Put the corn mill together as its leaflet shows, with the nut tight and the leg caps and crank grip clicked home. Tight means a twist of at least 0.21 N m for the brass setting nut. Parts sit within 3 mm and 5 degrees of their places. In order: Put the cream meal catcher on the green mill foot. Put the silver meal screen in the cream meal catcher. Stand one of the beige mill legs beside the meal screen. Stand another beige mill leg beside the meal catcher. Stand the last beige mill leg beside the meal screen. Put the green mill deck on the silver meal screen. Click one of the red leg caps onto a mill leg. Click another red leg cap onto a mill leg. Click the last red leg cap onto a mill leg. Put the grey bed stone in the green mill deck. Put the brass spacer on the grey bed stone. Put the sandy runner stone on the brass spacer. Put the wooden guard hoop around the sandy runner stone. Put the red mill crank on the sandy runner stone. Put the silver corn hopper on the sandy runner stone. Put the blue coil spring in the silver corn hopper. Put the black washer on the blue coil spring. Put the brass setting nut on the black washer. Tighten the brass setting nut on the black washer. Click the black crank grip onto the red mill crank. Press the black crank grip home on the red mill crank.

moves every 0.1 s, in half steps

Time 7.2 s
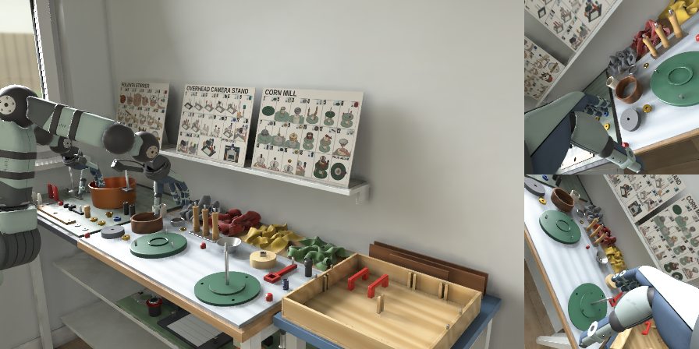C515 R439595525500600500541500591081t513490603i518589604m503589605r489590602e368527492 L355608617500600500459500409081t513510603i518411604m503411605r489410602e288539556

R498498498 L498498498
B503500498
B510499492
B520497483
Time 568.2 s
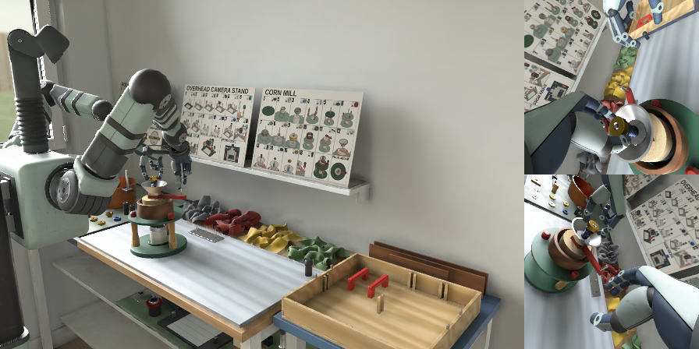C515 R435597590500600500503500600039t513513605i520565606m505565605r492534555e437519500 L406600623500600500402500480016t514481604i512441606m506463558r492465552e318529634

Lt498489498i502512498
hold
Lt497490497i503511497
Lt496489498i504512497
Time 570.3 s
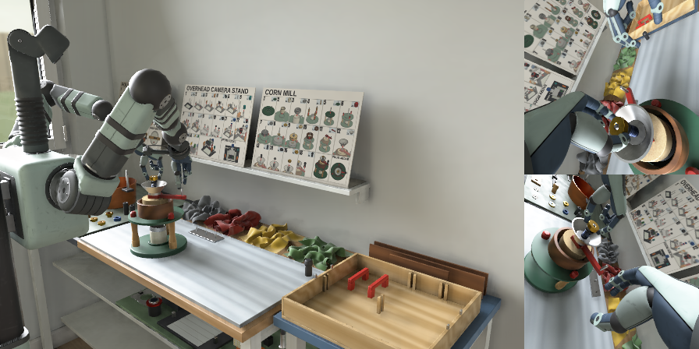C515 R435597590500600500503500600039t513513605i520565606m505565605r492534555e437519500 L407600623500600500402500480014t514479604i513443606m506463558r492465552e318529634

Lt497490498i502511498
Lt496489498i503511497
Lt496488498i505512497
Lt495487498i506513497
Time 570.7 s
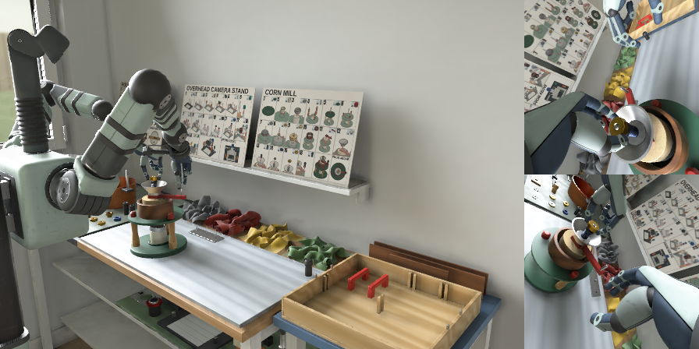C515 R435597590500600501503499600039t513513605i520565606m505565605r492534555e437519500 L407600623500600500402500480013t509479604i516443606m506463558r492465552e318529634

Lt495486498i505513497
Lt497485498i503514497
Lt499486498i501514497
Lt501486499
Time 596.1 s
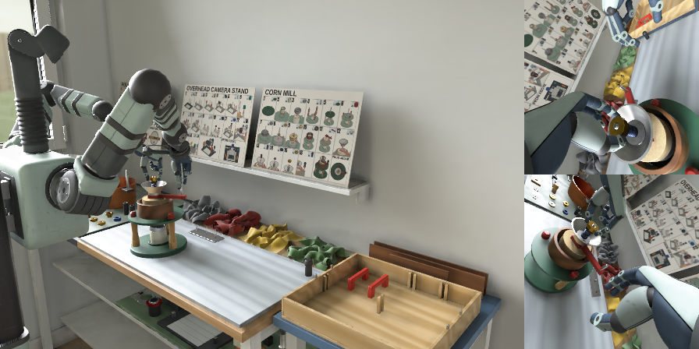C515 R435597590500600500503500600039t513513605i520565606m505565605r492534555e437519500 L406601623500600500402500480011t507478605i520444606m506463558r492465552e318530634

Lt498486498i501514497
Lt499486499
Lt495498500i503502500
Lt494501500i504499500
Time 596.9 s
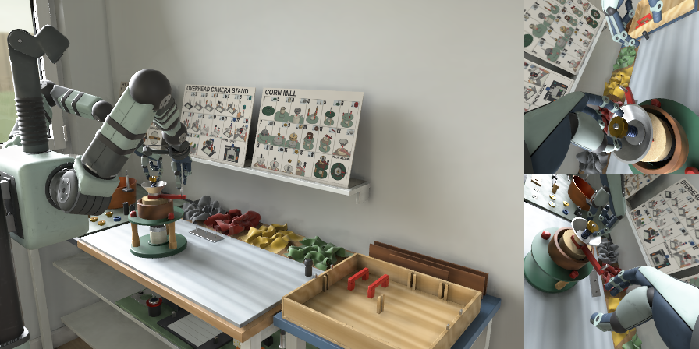C515 R435597590500600500503500600039t513513605i520565606m505565605r492534555e437519500 L406601623500600500402500480013t500479604i525443606m506463558r492465552e318530634

Lt515504500i487496500
Lt509498499i492502499
Lt504492499i498509499
Lt501488498i500513498
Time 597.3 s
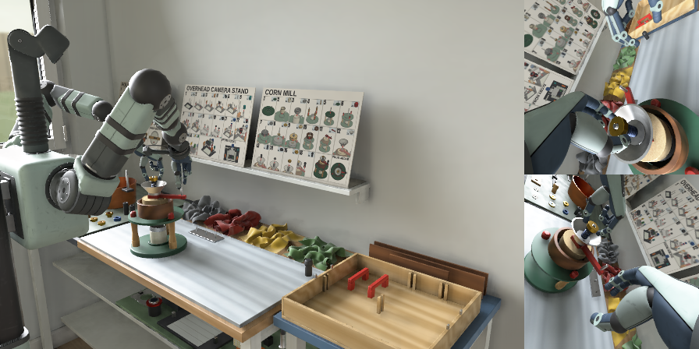C515 R435597590500600500503500600039t513513605i520565606m505565605r492534555e437519500 L406601623500600500402500480015t514480604i513442605m506463558r492465552e318530634

Lt498489498i501512498
hold
Lt497490498i503511498
Lt496489498i504511497
Lt495488498i505512497
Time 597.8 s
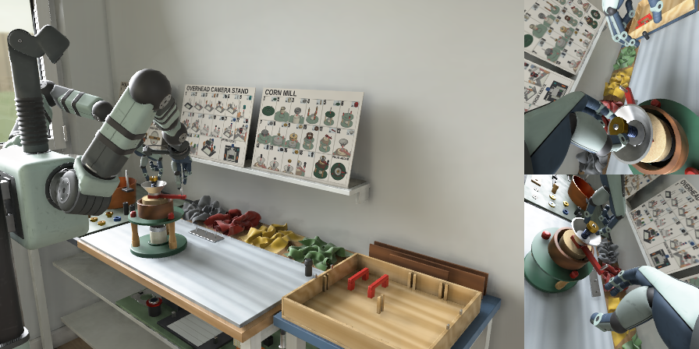C515 R435597590500600501503499600039t513513605i520565606m505565605r492534555e437519500 L407601623500600500402500480013t512479604i514443606m506463558r492465552e318530634

Lt494487498i505513497
Lt495486498i505513497
Lt496486498i503514497
Lt498486498i501514497
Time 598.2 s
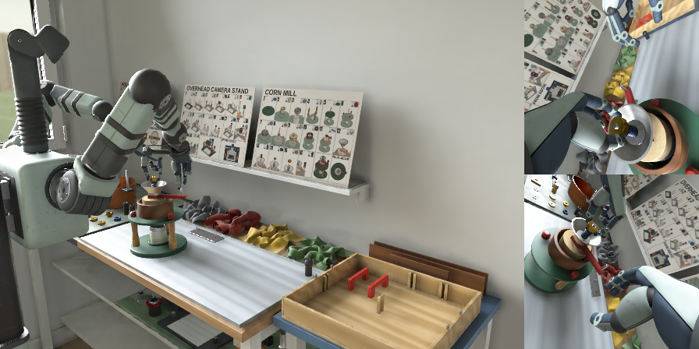C515 R435597590500600501503499600039t513513605i520565606m505565605r492534555e437519500 L406601623500600500402500480009t505476605i523446606m506463558r492465552e318530634

Lt494496500i504504500
Lt492499499i504501499
Lt493501499i504499500
L498500498t499503499i500496499
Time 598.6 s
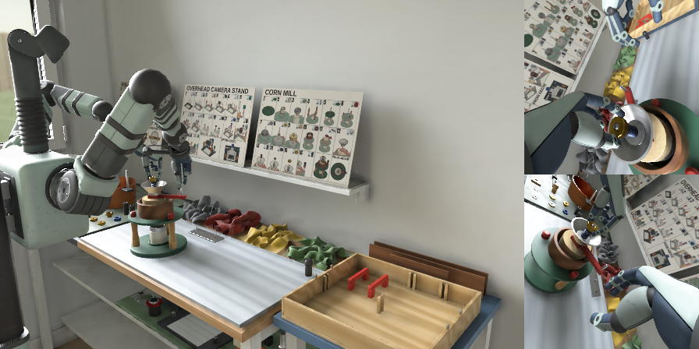C515 R435597590500600500503500600039t513513605i520565606m505565605r492534555e437519500 L407601623500600500402500480007t497475604i528447606m506463558r492465552e319530634

Lt507507500i494493500
Lt514508500i486492500
Lt516507500i485494500
Lt511502500i489500500
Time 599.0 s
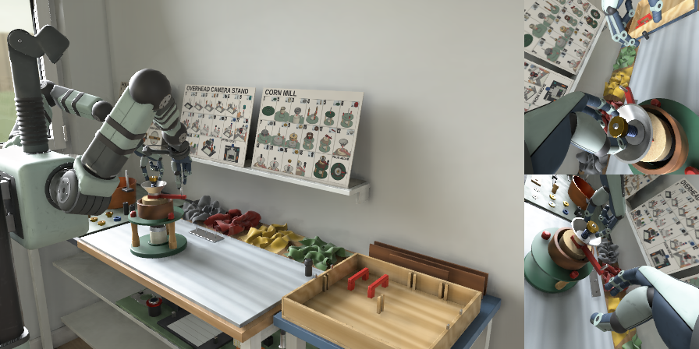C515 R435597590500600500503500600039t513513605i520565606m505565605r492534555e437519500 L406601623500600500402500480018t508482605i517439606m506463558r492465552e318530634

Lt506495499i496507499
Lt502488498i500512498
Lt501487498i501513498
Lt498490498i502511498
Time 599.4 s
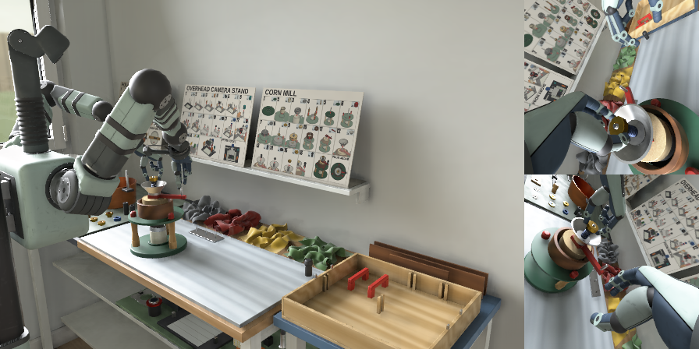C515 R435597590500600500503500600039t513513605i520565606m505565605r492534555e437519500 L406601623500600500402500480013t514479604i512443606m506463558r492465552e318530634

Lt497490498
Lt496490497i503511497
Lt496489498i504512497
Lt495488498i505512497
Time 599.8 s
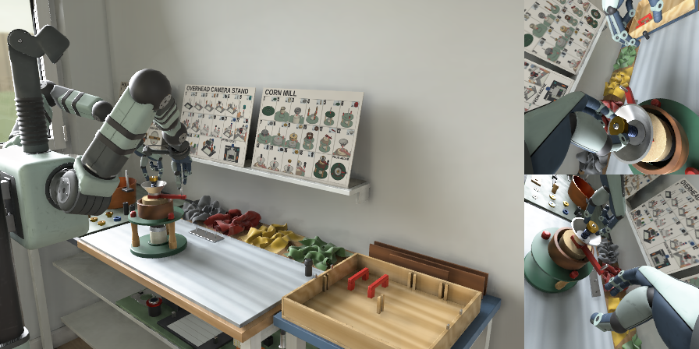C515 R435597590500600500503500600039t513513605i520565606m505565605r492534555e437519500 L406601623500600500402500480013t512479605i515443606m506463558r492465552e318530634

Lt494487498i505513497
Li504513497
Lt495486498i502514497
hold
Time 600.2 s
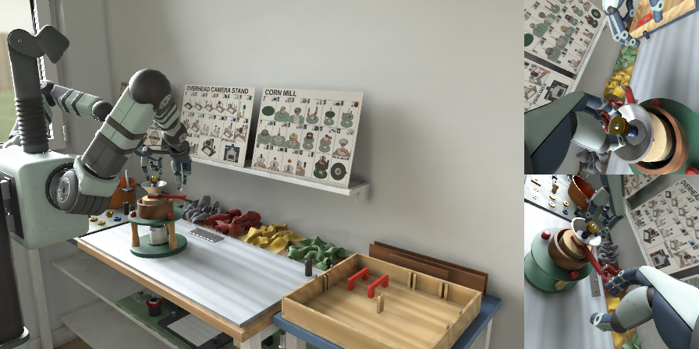C515 R435597590500600500503500600039t513513605i520565606m505565605r492534555e437519500 L406601624500600500402500480011t507477605i522444606m506463558r492465552e318530634

Lt497492499i500509498
Lt494498499i502502499
Lt493502499i503497500
Lt496503499i502496500
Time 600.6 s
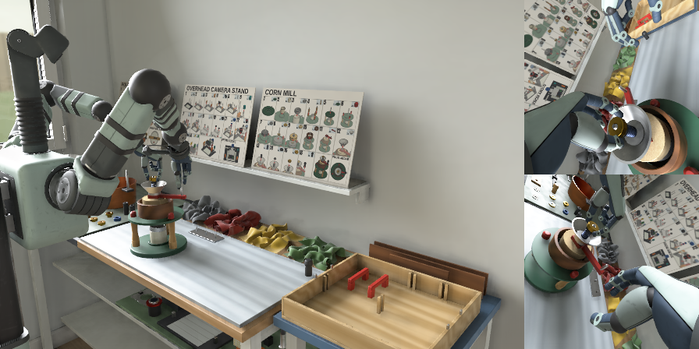C515 R435597590500600501503499600039t513513605i520565606m505565605r492534555e437519500 L406601623500600500402500480011t500478605i525445606m506463558r492465552e319530634

Lt502505499i497494500
Lt509506500i491494500
Lt512505500i488496500
Lt499499500i501501500
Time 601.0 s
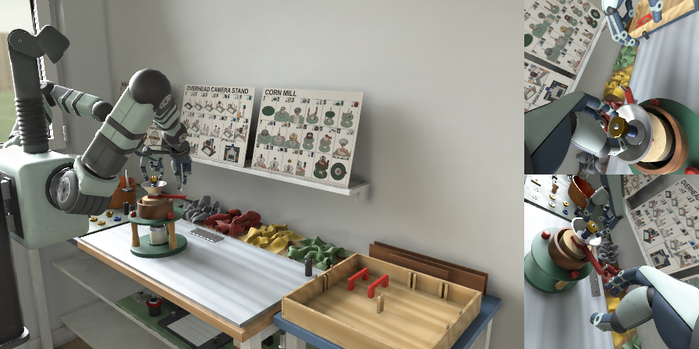C515 R435597590500600500503500600039t513513605i520565606m505565605r492534555e437519500 L406601623500600500402500480020t509483605i516439606m506463558r492465552e318530634

Lt502500500i498500500m500500502r500500501
Lt504500500i497499499m500500504r500501503
Li493498499
Lt504493500i496503499
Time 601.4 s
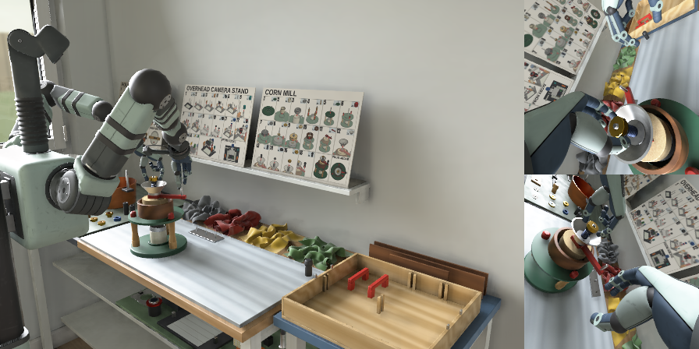C515 R435597590500600500503500600039t513513605i520565606m505565605r492534555e437519500 L406601623500600500402500480020t512483605i514438605m506463562r492466555e318530634

Lt501494500i498504500
Lt500494500i499505500
Lt500500499i500505500
Lt501483495i502516496m500500499r500500499
Lt504467486i506530487m500500497r500500497
Lt506457476i508540476
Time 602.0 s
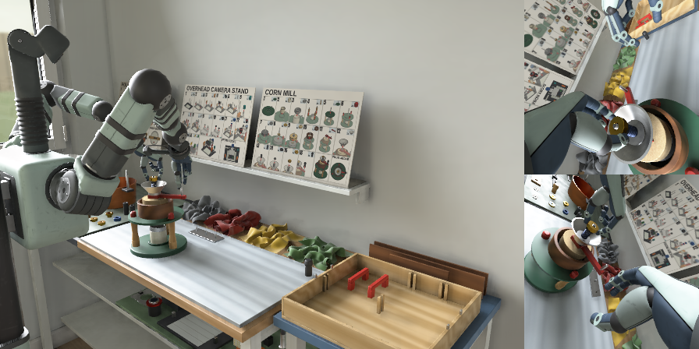C515 R435597590500600500503500600039t513513605i520565606m505565605r492534555e437519500 L406601623500600500402500480012t512478604i512443605m506463561r492466554e318530634

Lm500500497
Lt507457476m500500497r500500498
Li508539476r500500498
Lm500500497r500500498
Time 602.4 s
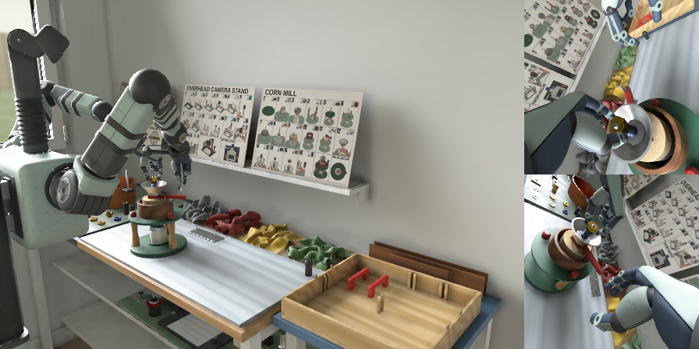C515 R435597590500600500503500600039t513513605i520565606m505565605r492534555e437519500 L406601623500600500402500480011t512477604i513443605m506463557r492466551e318530634

hold
Lm500500498r500500498
Lt507458475m500500498
hold
Lm500499498r500499498
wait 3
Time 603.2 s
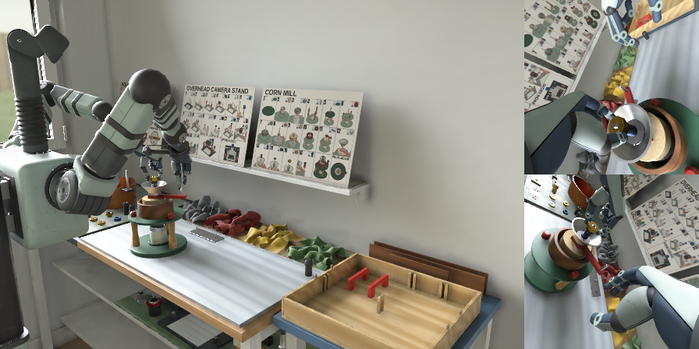C515 R435597590500600500503500600039t513513605i520565606m505565605r492534555e437519500 L406601623500600500402500480011t512476604i513443605m506462553r492465547e318530634

Lr500499499
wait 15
L500498498500502500500
L500498498500506500500
L500498498500508500500
L500498498500508500500
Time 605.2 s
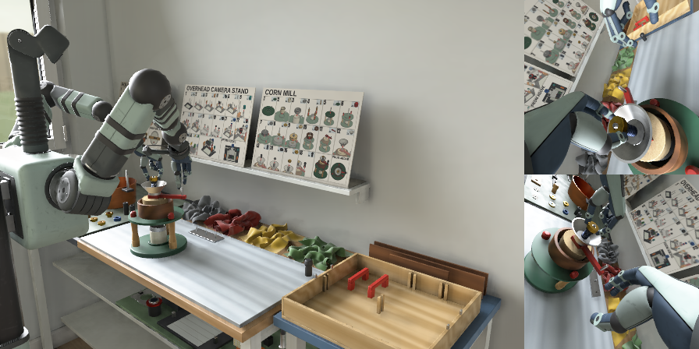C515 R435597590500600500503500600039t513513605i520565606m505565605r492534555e437519500 L406601623500600500401500483011t512476604i513443605m506462553r492464547e318530635

L500498498500508500500
L500498498500508500500
L500498498500508500500
L500498498500508500500
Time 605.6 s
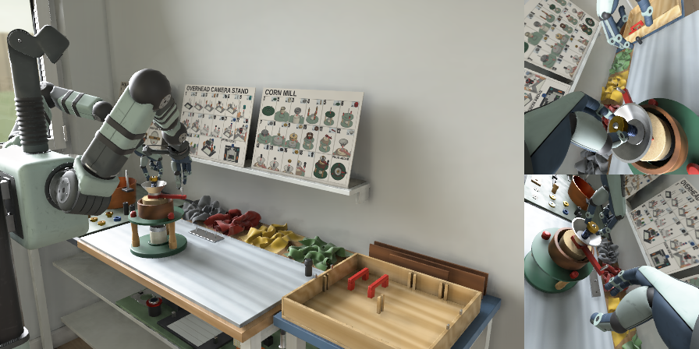C515 R435597590500600500503500600039t513513605i520565606m505565605r492534555e437519500 L406601623500600500401500489011t513476604i512443605m506462553r492464547e317531635

L500498498500508500500
L499498496500508500500
L499498496500508500500
L500498498500510500500
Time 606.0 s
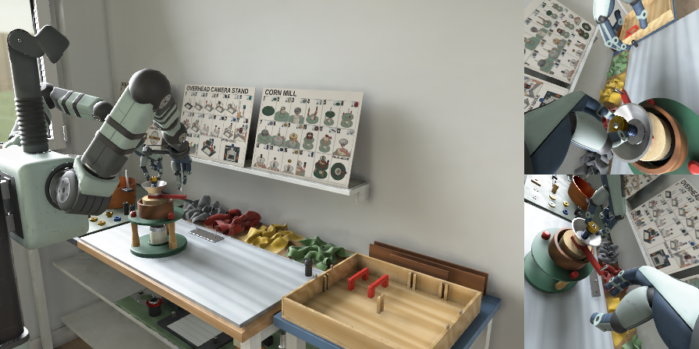C515 R435597590500600500503500600039t513513605i520565606m505565605r492534555e437519500 L406601624500600500400500494011t514476604i512443605m506462553r492464547e317532636

L500498498500510500500t503459476
L499498496500508500500
L499498496500508500500
L499498496500508500500
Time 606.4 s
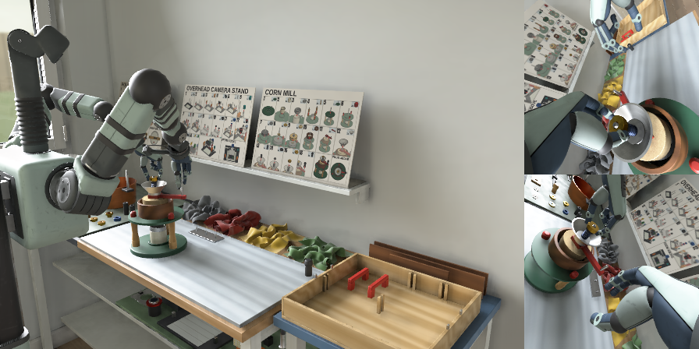C515 R435597590500600500503500600039t513513605i520565606m505565605r492534555e437519500 L406601624500600500400500500011t515476604i512443605m506462553r492464547e316533637

hold
L499498496500504500500
Lt501459476i508541475
L499498496500498500500
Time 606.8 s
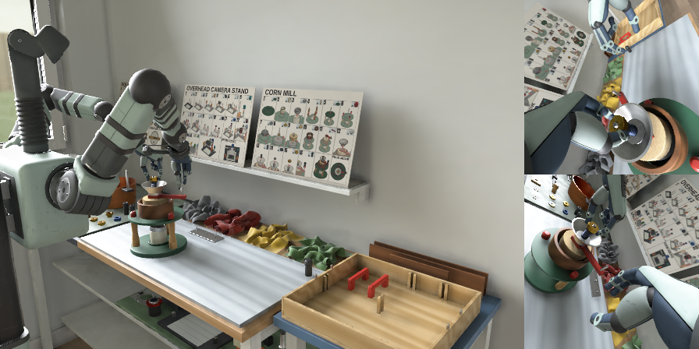C515 R435597590500600500503500600039t513513605i520565606m505565605r492534555e437519500 L406601624500600500400500503011t515476604i512443605m506462553r492464547e316533637

L499498496500498500500
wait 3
Lt499473489i505528489
Lt500495499i501505499
Lt500501500i500499500
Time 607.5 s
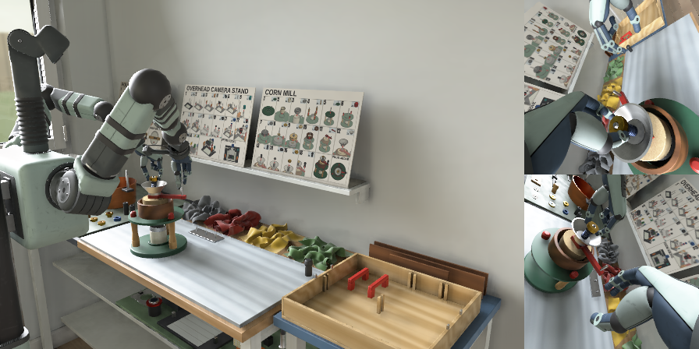C515 R435597590500600500503500600039t513513605i520565606m505565605r492534555e437519500 L406601624500600500400500502013t515477605i512442605m506462553r492464547e316533637

hold
Li500499500
Lt499500500
L498500500t500503500i501496500
Lt499509500i501492500m500501504r500501504
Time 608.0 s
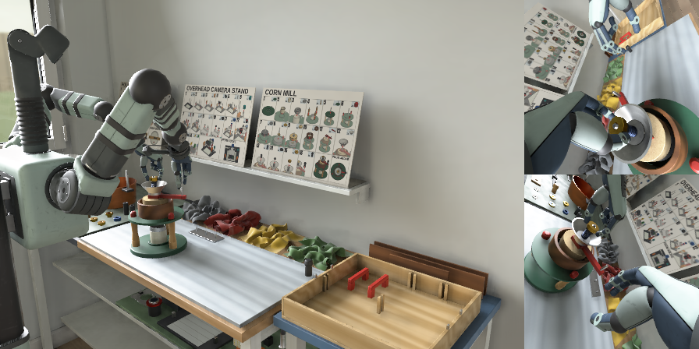C515 R435597590500600501503499600039t513513605i520565606m505565605r492534555e437519500 L406601623500600500400500502016t514479605i512439605m506462553r492464547e316533637

Lt498513499i500490500m500502506
Lt499509500i500493500m500501506r500501504
Lt499504500i500497500m499500505r500501505
Li500501500m499500504
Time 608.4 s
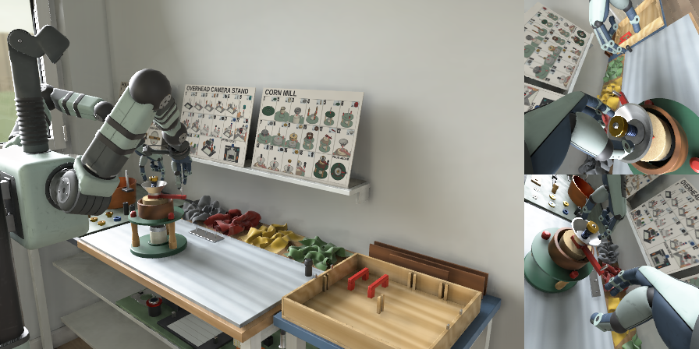C515 R435597590500600500503500600039t513513605i520565606m505565605r492534555e437519500 L406601624500600500400500502031t513490604i513430605m506464559r492466551e316533637

Lr500501504
Lr500500502
hold
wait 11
L498498498500496500500
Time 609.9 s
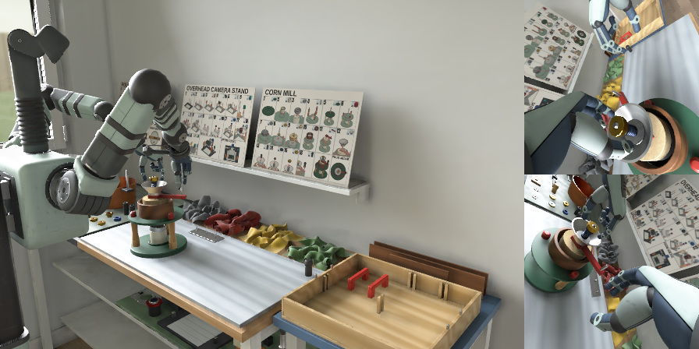C515 R435597590500600500503500600039t513513605i520565606m505565605r492534555e437519500 L406601624500600500400500502029t513490604i512432606m505464562r492466555e316533637

L498498498500492500500
L499498496500490500500
L499500496502490500500
L498500498502490500500
